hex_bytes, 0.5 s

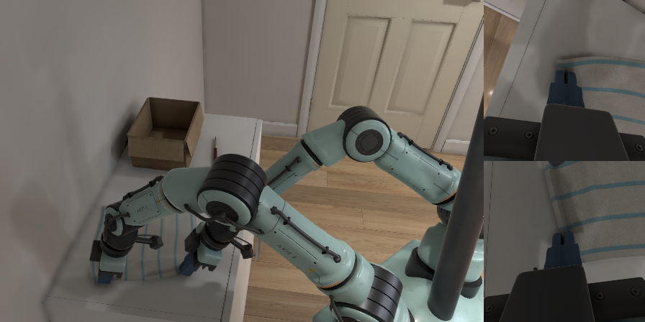R -105 858 618, -51 86 -2, -14 -5 99, 2. L -290 860 593, -35 94 1, -13 -6 99, 2. Camera 877, 2 64 76, 100 -3 0

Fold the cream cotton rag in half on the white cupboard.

91E9DC61984D83A830F528C09C05E377A8447C5F56
